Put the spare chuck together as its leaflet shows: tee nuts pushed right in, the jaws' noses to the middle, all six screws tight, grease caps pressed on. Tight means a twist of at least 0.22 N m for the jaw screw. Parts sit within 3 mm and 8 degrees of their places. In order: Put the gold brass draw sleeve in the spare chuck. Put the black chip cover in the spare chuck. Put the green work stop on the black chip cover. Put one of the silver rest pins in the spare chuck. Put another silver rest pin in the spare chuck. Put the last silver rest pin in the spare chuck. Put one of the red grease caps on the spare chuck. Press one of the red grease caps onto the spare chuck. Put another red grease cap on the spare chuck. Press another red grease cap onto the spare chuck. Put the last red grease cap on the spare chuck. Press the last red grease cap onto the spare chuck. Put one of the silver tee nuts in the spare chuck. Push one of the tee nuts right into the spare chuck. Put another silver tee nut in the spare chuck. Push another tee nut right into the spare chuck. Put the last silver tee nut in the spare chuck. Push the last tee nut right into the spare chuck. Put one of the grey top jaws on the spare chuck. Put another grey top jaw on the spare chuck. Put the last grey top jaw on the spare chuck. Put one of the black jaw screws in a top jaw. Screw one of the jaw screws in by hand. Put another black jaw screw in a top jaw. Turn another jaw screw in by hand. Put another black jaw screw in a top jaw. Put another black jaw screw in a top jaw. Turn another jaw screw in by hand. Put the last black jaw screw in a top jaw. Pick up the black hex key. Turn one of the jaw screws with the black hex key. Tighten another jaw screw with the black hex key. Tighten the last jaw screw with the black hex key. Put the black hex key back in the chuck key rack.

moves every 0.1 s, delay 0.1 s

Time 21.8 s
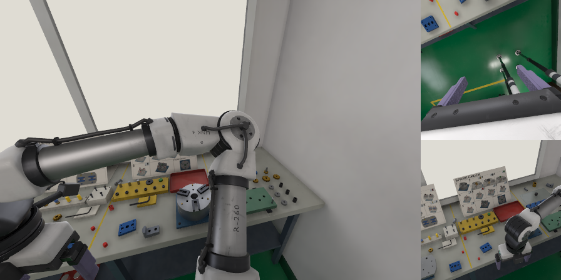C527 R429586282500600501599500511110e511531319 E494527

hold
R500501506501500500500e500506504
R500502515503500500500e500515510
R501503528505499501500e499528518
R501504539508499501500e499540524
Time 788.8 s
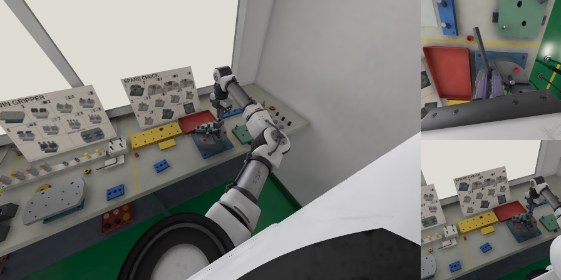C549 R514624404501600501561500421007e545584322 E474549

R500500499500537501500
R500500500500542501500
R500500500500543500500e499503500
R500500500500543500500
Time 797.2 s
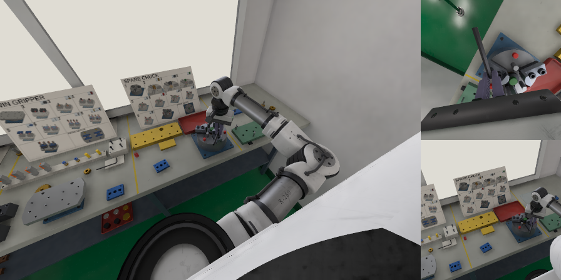C549 R510621371500600499405500533007e565579302 E474549

R500501500
R500502500500502500500
R500502500500508500500
R500502500500514500500e501499499
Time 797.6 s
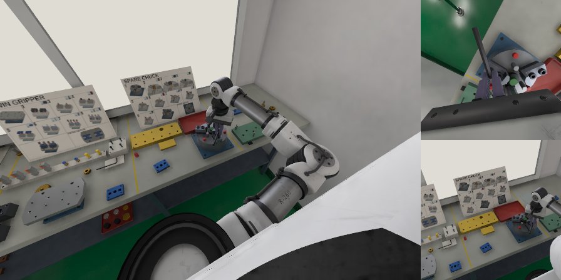C549 R510622371500600499407500537007e565579302 E474549

R500503500500516500500
R500503500500515500500
R500502500500510500500
hold
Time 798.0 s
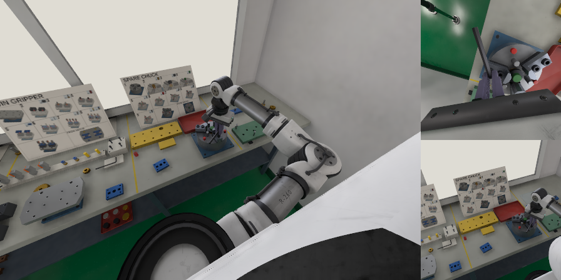C549 R510621371500600499416500554007e565578301 E474549

hold
R500504500
R500505500
hold
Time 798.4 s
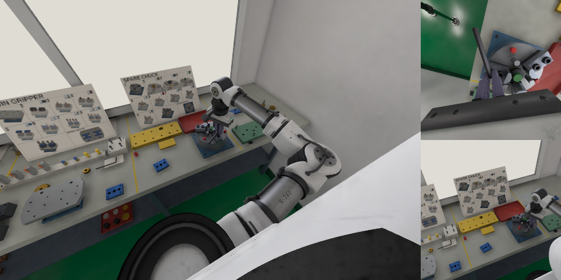C549 R510622371500600500416500555007e565578301 E474549

hold
R500503500499510500500
R500503500499522500500
R500503500500535500500
R500503500500544500500
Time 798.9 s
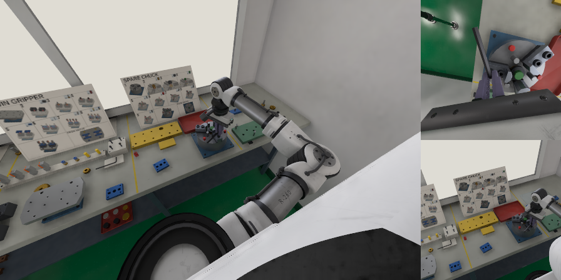C549 R510622371500600499429500571007e565579302 E474549

R500503500500549500500
R500503500499550500500
R500503499499551500500
R500503499499551500500
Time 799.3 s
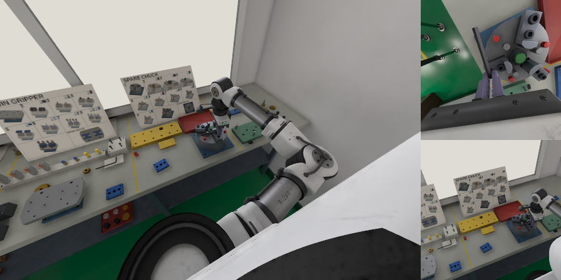C549 R510622371499600500492500600007e565581302 E474549

R500503499500550500500
R500503499499550500500
R500503499499551500500
R500503499499551500500
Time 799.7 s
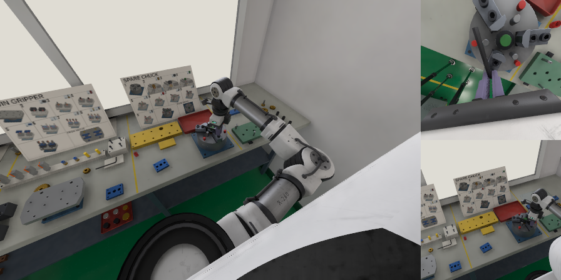C549 R510622372499600501560500580007e565583302 E474549

R500503499500550500500
R499503499499550501500
R499503499499550501500
R499503499499550500500
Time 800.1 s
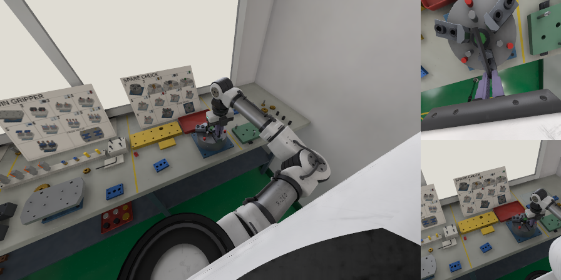C549 R510622372499600501598500520007e564587302 E474549

R499503499499550500500
R499503499499551500500
R499503499500551501500
R499503500500550501500
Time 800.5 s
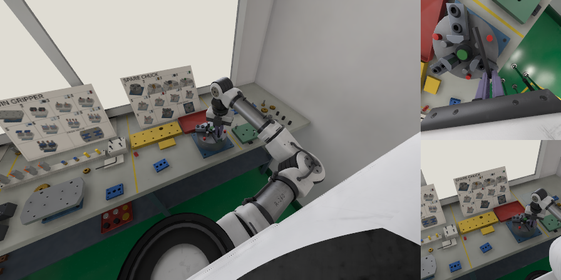C549 R511622372501600501581500442007e563590303 E474549

R499502500500550500500
R499502500499550500500
R499502500500550501500
R499502500500550501500e512456493
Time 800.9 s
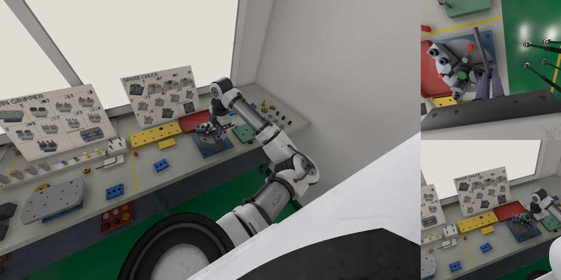C549 R511622372501600500532500405007e562594304 E474549

R499502500500551500500e516436491
R500502500500550500500
R499502500500540500500
R499502500500529500500e500498500
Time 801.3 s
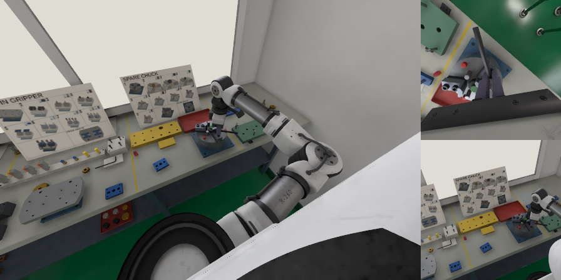C549 R511620371501600500463500407007e566576301 E474549

R499502500500516500500
hold
hold
R499502500500496500500
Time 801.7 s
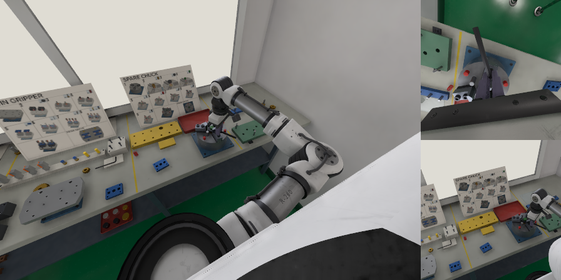C549 R511621371501600500445500416007e566576301 E474549

R499501500500492500500
R499499500500493500500
R500497500
R500495500
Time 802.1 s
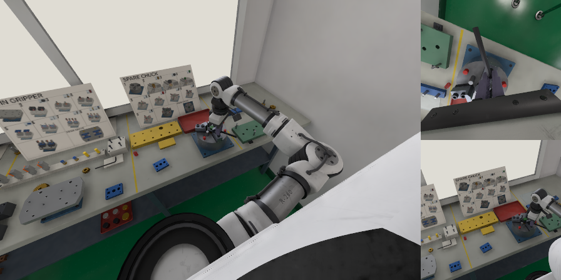C549 R511621371501600500452501412007e566576301 E474549

R500494500
hold
hold
hold
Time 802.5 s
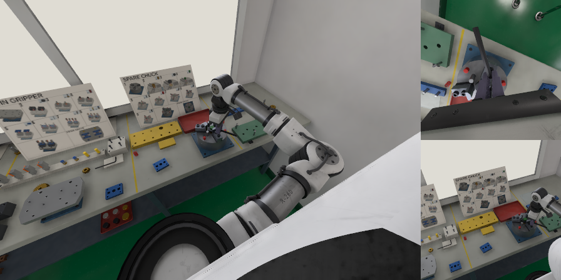C549 R511619371501600500452501412007e566576301 E474549

hold
hold
R500498500
hold
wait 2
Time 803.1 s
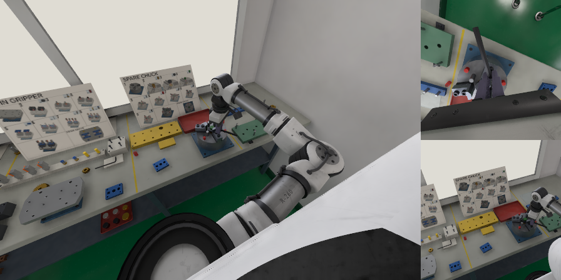C549 R511619371501600500452501412007e566575301 E474549

R500500500499489500500
R500500500499477500500
R500500500500464500500e500499499
R500500500500455500500
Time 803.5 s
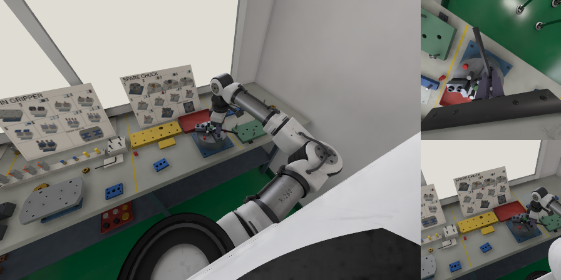C549 R511618371501600500480500402007e565574302 E474549

R501500500500450500500e500501499
R500499500500449500500
R500500500500449500500e501501500
R500499500500449500500
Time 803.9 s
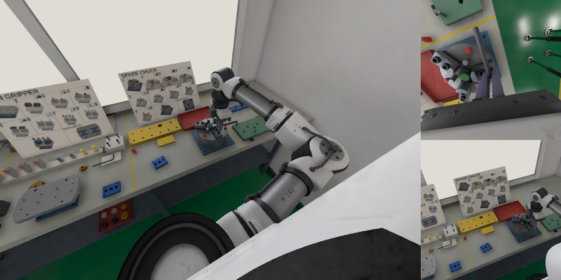C549 R511614372501600501551500414007e565572301 E474549

R500501500500449500500e500500500
R500502500500448500500e501492499
R500499501500448500500e501484498
R500499500500449500500
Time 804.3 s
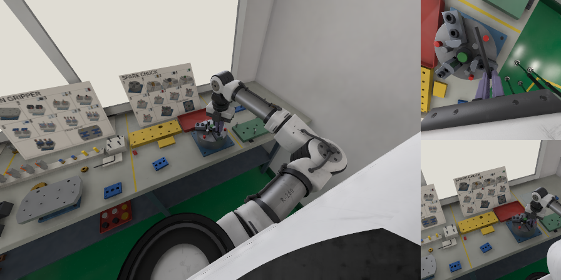C549 R511618372500600501596500472007e566572301 E474549

R500501499500449500500e500500500
R500500500500449500500
R500499500500449500500e500500500
R500500500500448500500
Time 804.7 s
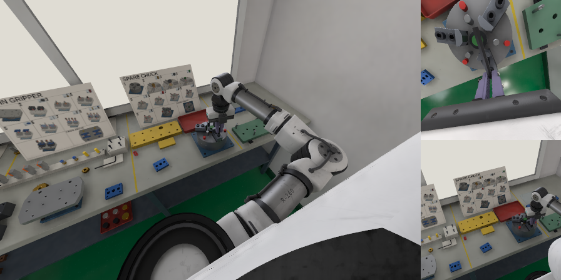C549 R510618372499600501590501544007e566573301 E474549

R500500500500448500500e500501501
R500500500500449500500
R500500500500449500500
R500501500500449500500
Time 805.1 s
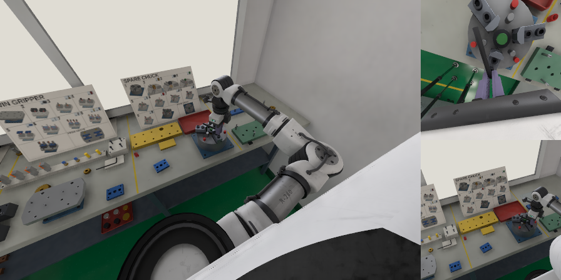C549 R510621372499600500527501596007e565577301 E474549

R500499500501449500500
R500499500501448500500
R500500500500448500500
R500500500500449500500
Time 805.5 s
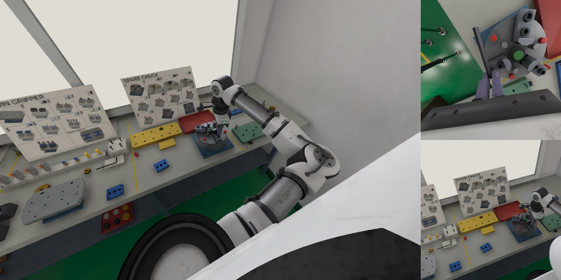C549 R510620371499600499454500589007e565579302 E474549

R500500500500449500500
R500500500500448500500
R500500500500448500500
R500500500500451500500
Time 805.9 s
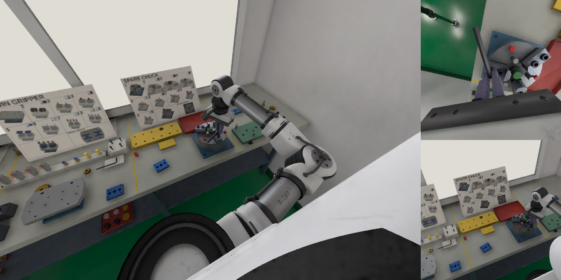C549 R510620371500600499406500534007e565581302 E474549

R500500500500459500500
R500500500500470500500e502487498
R500500500500484500500
hold
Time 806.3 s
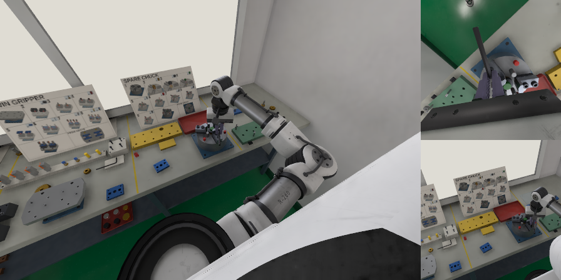C549 R510621371500600499400500498007e565579302 E474549

R499501500500499500500
R500500500
R500497500
R500498500500498500500e501496499
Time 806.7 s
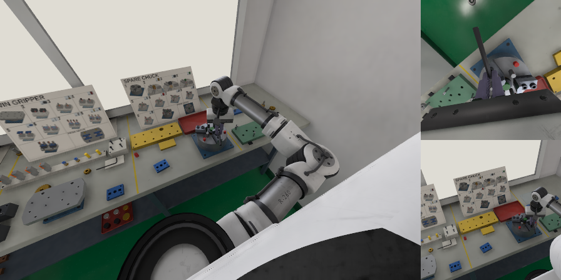C549 R510621371501600499400500497007e565579302 E474549

R499502500500496500500e501493498
R500504500e502491498
R500502500e502490498
R500502500500503501500
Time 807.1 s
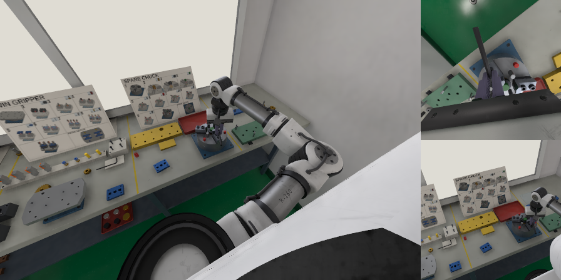C549 R510622371501600499400501494007e566575301 E474549

R500502500500506501500
R500502500500507500500
R500501500500507500500
hold
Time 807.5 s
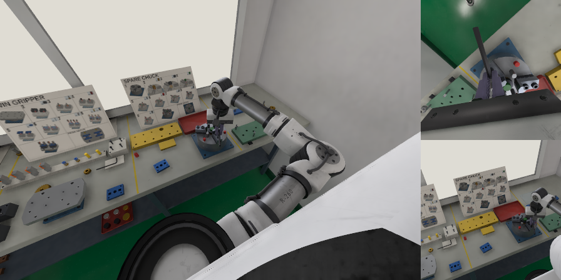C549 R510622371500600499400500503007e566575301 E474549

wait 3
R499501500
R499502500
hold
R499502500
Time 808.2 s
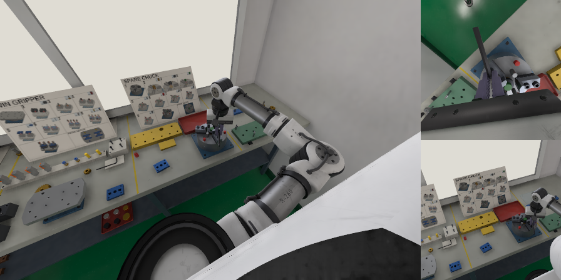C549 R510623371500600499400500504007e566576301 E474549

hold
hold
R499501500
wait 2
R499501500500511500500
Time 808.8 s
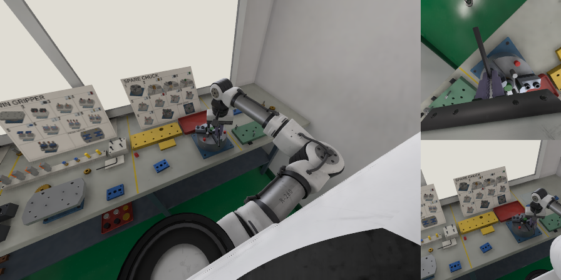C549 R510623371500600499400500504007e566576301 E474549

R499501500500523500500e500497500
R499501500500536500500
R499501500500546500500e500498499
R499501500500551501500
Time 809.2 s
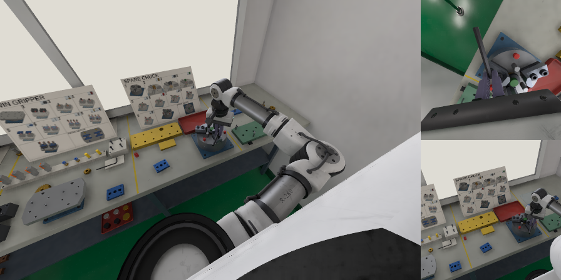C549 R510622371500600499413501549007e566574301 E474549

R499501500500552501500
R499499500500552500500e500496500
R499499500500552500500
R499499500500552500500e500496500
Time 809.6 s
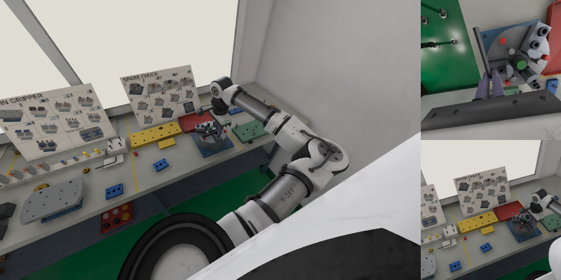C549 R510622371500600500470500595007e566572301 E474549

R499500500500552501500
R499500500500552501500e500498500
R499500500500552501500
R499500500500552500500e500497500
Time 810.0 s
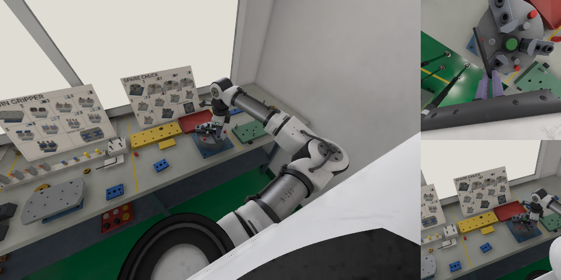C549 R510623372499600500543500590007e566573301 E474549

R499500500500552500500
R499500499500552501500e500497500
R499500500500551501500
R499500500500551501500e500497500
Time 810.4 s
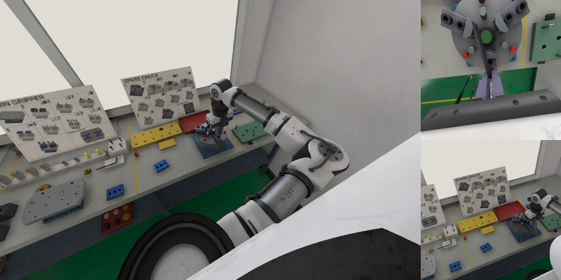C549 R510623372500600501593500536007e566573301 E474549

R499500500500552501500
R499500500500552501500e500497500
R499500500500552500500
R499500500500552500500e500496500
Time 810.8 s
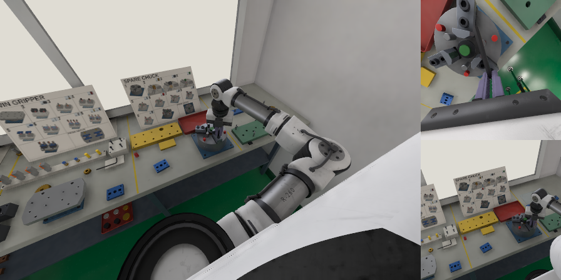C549 R511623372501600501589500454007e566571301 E474549

R499500500500551501500
R499500500500551501500e500496499
R499500500500552500500
R499500500500552500500
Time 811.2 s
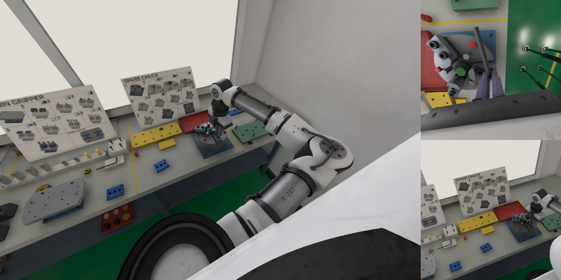C549 R511623372501600500542500409007e566569300 E474549

R499499500500551500500e500496499
R499499500500551501500
R499499500500550501500e500494499
R499499500500542500500
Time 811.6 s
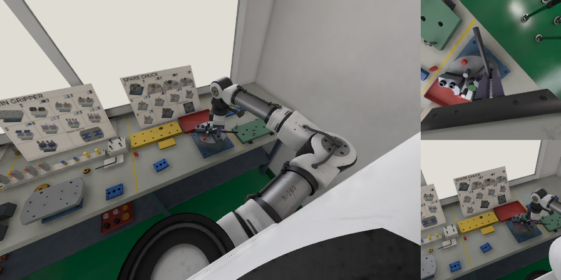C549 R511622371501600499470500404007e566567300 E474549

R499499500500530500500
R499500500500516500500
hold
hold
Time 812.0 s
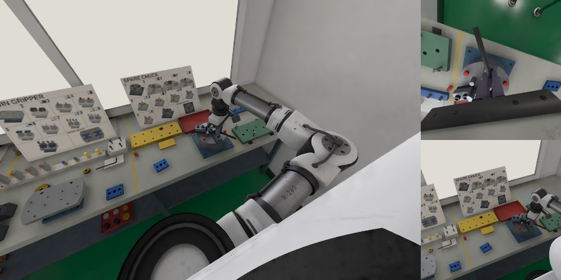C549 R511622371501600499444500417007e566566300 E474549

hold
R499502500500495500500
R499501500500491500500
R499499500500492501500
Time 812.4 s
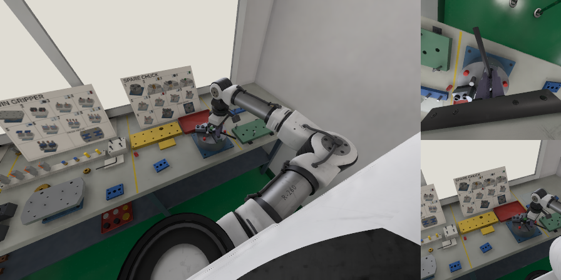C549 R511623371501600499449500414007e566567300 E474549

R499496500
R499494500
R499494500
hold
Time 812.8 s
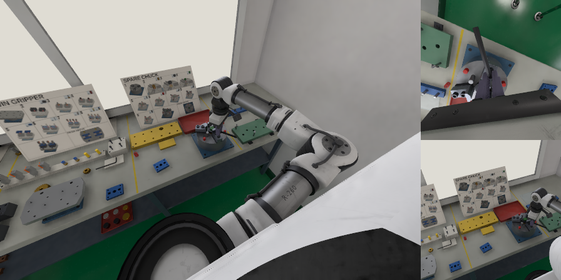C549 R511621371500600499452500412007e566566300 E474549

hold
hold
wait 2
R501498500
hold
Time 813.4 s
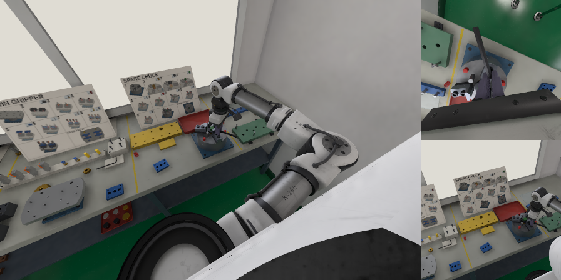C549 R511621371500600499452500412007e566566300 E474549

hold
hold
R500499500500490500500
R500499500500478500500
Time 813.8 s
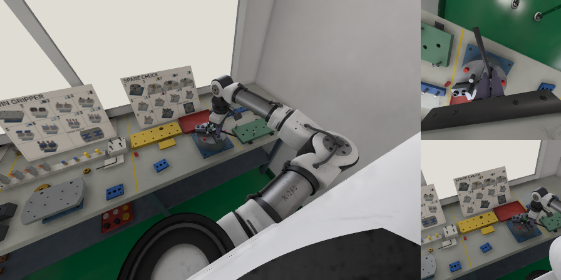C549 R511620371500600499453500412007e566566300 E474549

R500500500500464500500e500501500
R500501500500454500500
R500500500500450500500
R500500500500449500500e500504500
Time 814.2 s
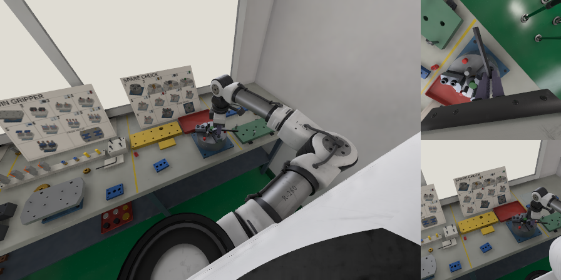C549 R511620371500600500507500400007e566568300 E474549

R500500500501449500500
R500499500501449500500e501503500
R500499500500449500500
R500500500500449500500e500502501
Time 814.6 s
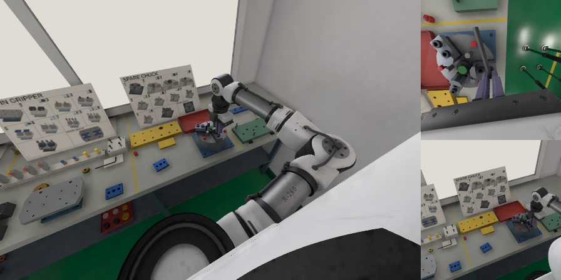C549 R511620372500600501573501431007e566570300 E474549

R500502500500449500500
R500500500500448499500
R500500500500448499500e499502501
R500500500500449500500
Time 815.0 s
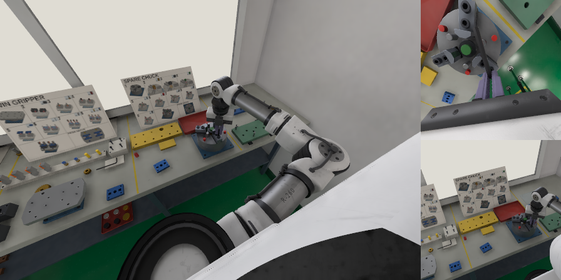C549 R510621372500600501600500499007e566572301 E474549

R500500500500449500500e500502500
R500499500500449500500
R500500499500448500500e500502500
R500500500500448500500
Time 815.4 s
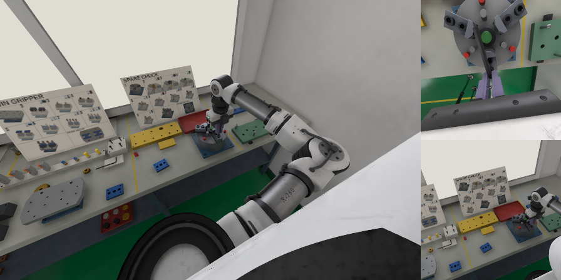C549 R510620372499600500574500567007e566573301 E474549

R500500500500449500500e500502500
R500500500500449500500
R500500500500449500500e500501500
R500500500500448500500
